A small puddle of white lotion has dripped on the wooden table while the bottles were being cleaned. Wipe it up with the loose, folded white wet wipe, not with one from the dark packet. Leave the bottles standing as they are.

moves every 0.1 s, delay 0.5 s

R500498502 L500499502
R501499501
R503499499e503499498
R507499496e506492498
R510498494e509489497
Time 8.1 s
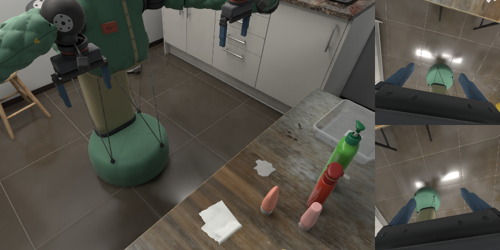C544 R434612392500600500428500431110e323611369 L543610474500600499428500431110e594609574

R515498491e510489495
R519500488500501500500e516490494
R524498486e519487493 Le500502498
R527499484e520482493
R529502482e521482493 Le500501499
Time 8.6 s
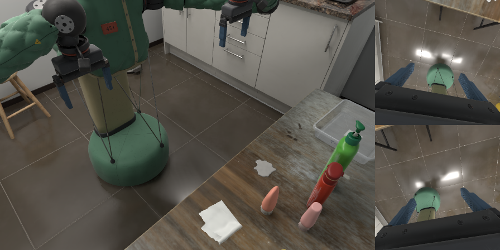C544 R435612391500600501428500431110e324609368 L543610474500600500428500431110e594609574

R532503479499501499500e525484493 Le500501498
R534505477e530494492
R536505477e535500491 L500498501e500504497
R537507476500501500500
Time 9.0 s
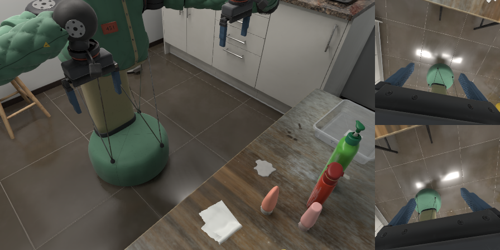C544 R444612386499600501427500432110e329603367 L544610474500600500428500431110e594609574

R538509475499502500500
R539509475
R537511476499501499500
R536512476500501499500e538506496
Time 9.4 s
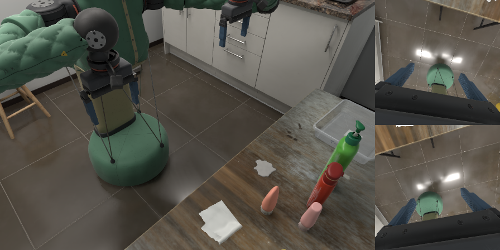C544 R457614376499600501426500432110e338597364 L543610474500600500428500431110e594608574

R535512477e537505496
R534514479499501499500e536506497
R533516479499502500500e536508499
R531516480e535507500
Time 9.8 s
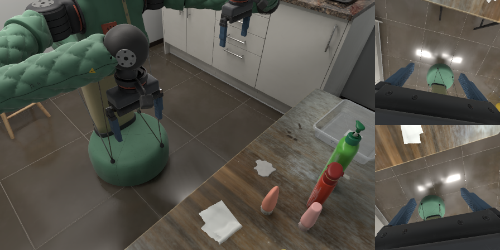C544 R473618365499600500425500434110e353598361 L544610474500600500428500431110e594609574

R530516481499501499500
R526517483499501499500
R524519484
R522518486500501500500
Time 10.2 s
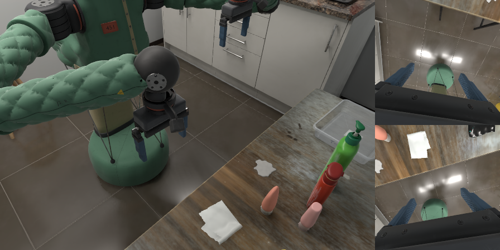C544 R489624355499600501424500435110e366599360 L543610474500600500428500431110e594609574

R519517488
R517517490499502499500
R516517492
R513516492
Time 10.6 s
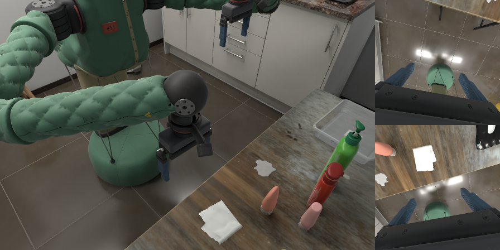C544 R502632346499600500423500436110e378602360 L544610474500600500428500431110e594609574

R511514493e519506503
R509513495500501500500e517505503
R507511496
R505510497
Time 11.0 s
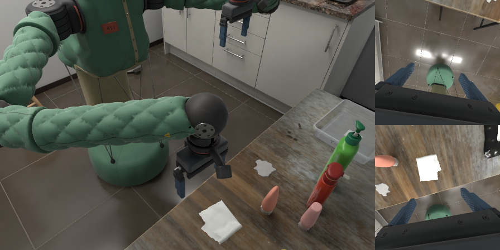C544 R511640341499600501422500438110e387605361 L544610474500600500428500431110e594609574

R504507497
R503505498
R502503499
hold
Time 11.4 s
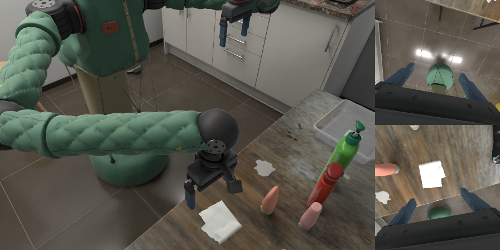C544 R516647337499600500421500438110e392607362 L544610474500600500428500431110e594609574

hold
hold
hold
hold
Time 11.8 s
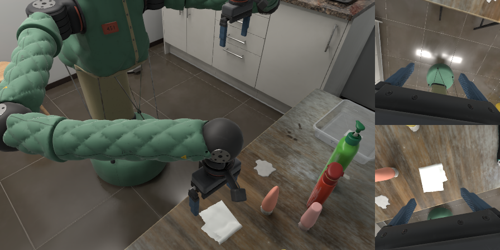C544 R518651336499600500421500439110e395609362 L544610474500600500428500431110e594609574

R498497501
hold
hold
hold
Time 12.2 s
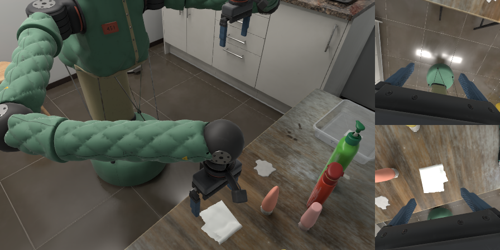C544 R518652336499600500421500439110e395609362 L544610474500600499428500431110e594609574

R501500501
R502503500
R504506498
R505509496
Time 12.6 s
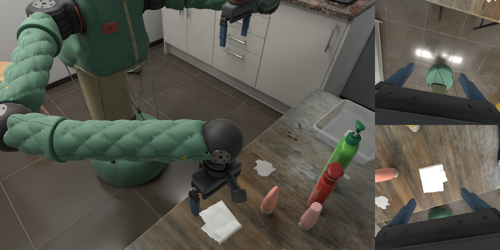C544 R518651336499600500421500439110e394609362 L544610474500600500428500431110e594609574

R506513495
R506516495
R506518495
R505520496
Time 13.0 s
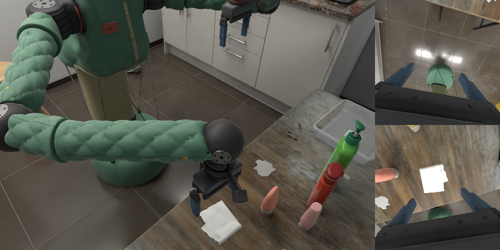C544 R519652336499600500421500439110e395609362 L544610474500600500428500431110e594609574

R503519497e512509504
R502517497e511509504
R502514498e511509504
R501513500e510510504
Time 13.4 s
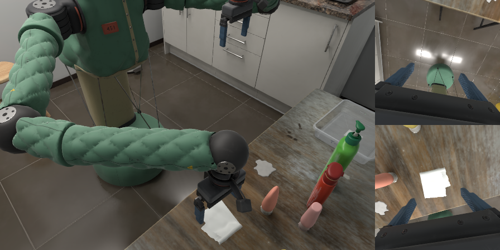C544 R521658333499600501421500439110e398612363 L544610474500600500428500431110e594609574

R500508500e510506503
R499505500
hold
hold
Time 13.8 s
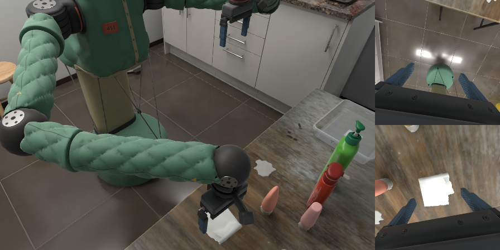C544 R523667331499600500421500439110e401615364 L544610474500600499428500431110e594608574

hold
R500500501
R500501501
R500503501
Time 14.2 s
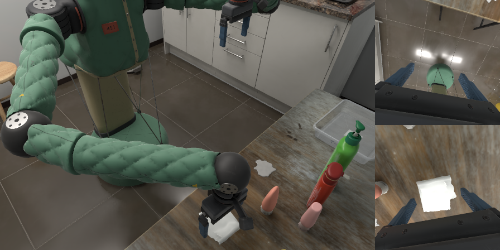C544 R524671331499600500421500439110e401617364 L544610474500600500428500431110e594609574

R500505501
R500506501
R500506501
R500505501
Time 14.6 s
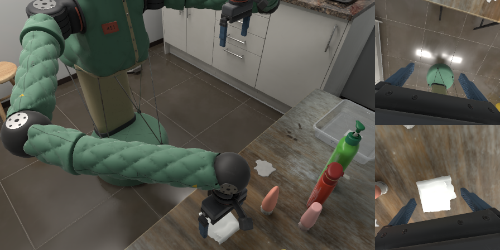C544 R524672331499600500421500439110e401617364 L544610474500600499428500431110e594609574

R500505501
R499503501
R499504500
hold
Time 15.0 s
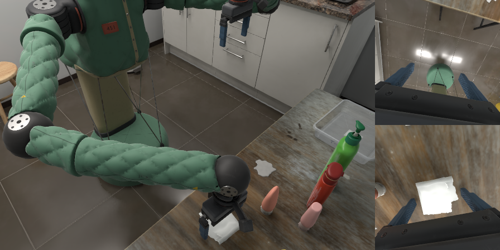C544 R524674331499600500421500439110e402618364 L544610474500600500428500431110e594609574

hold
R498501500
R498499500
R498498500
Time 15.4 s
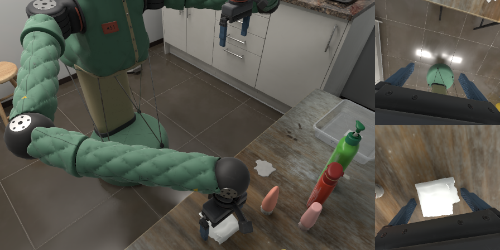C544 R525676331500600500421500439110e402619365 L544610474500600499428500431110e594609574

hold
R499497501500501500493
R499497501
hold
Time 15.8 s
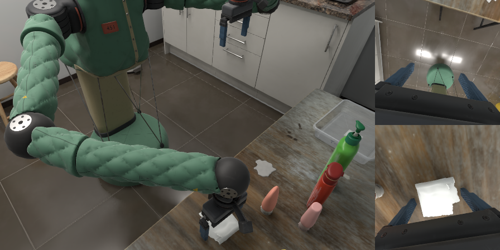C544 R525676331500600500421500439110e402619365 L544610474500600499428500431110e594609574

R499498500499500500497
R499499501499500500493
hold
R499498500500500500493
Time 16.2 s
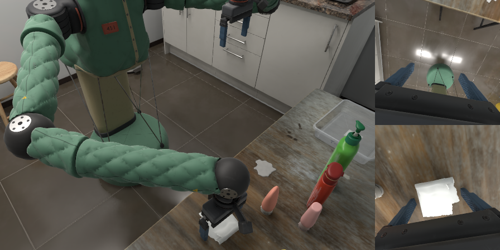C544 R524676331499600501421500439110e402619365 L544610474500600500428500431110e594609574

R499498500
hold
hold
R499498500500500499493
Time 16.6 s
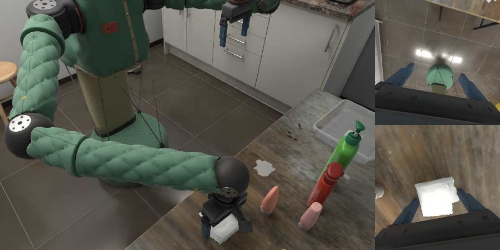C544 R524676331499600500420499439096e402619365 L544610474500600499428500431110e594609574

hold
R499499501500500500493
R499499501500500500495
hold
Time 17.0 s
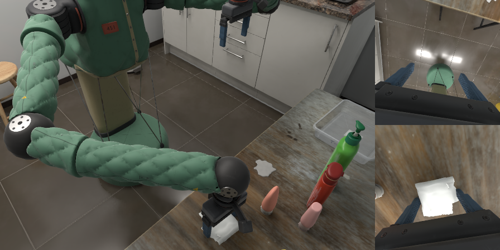C544 R524676331499600500421499439089e402619365 L544610474500600499428500431110e594609574

hold
hold
hold
hold
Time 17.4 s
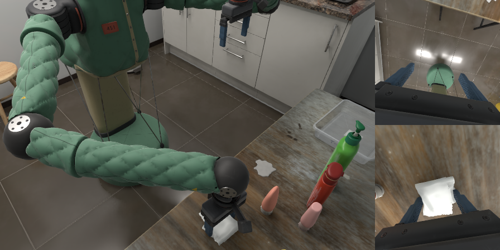C544 R524675331500600500421500439075e401619364 L544610474500600499428500431110e594609574

hold
R500498501500500500493
hold
hold
